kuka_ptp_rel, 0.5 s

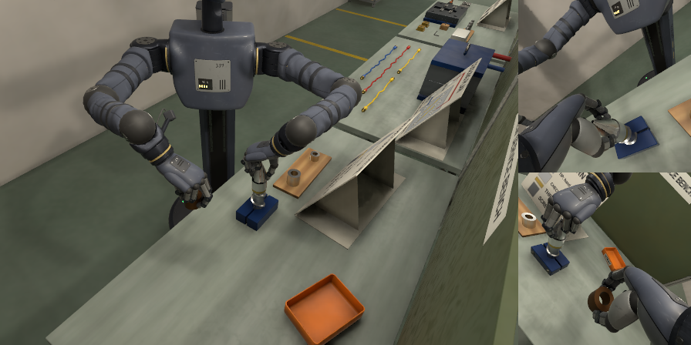R joints 89 15 -67 54 95 -76 -32, 665 -23 204, 0 0 -100, 34 94 0, 34, tips 16 21 124, 24 70 125, 6 68 124, -10 43 56, -22 42 51. L joints 94 37 -86 75 128 -92 -81, 533 152 171, 1 -1 -100, 53 85 0, 28, tips 17 -25 124, 24 -68 125, 6 -68 125, -10 -43 56, -22 -41 51. Torso joints 655. Base. Camera 1279 80 838, -75 7 -66, 5 100 5

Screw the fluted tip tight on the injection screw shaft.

R: PTP_REL {A1 0.12, A2 -0.12, A3 -0.04, A4 0.00, A5 -0.04, A6 -0.04, A7 0.15}
R: GRIP(19.0)
L: PTP_REL {A1 4.94, A2 -12.77, A3 -9.87, A4 -12.23, A5 0.29, A6 -19.93, A7 -39.15}
L: GRIP(11.2)
L: SET_thumb({thumb_x -3.0, thumb_y 0.2, thumb_z -0.2})
L: SET_middle({middle_x -0.1, middle_y -1.1, middle_z 0.7})
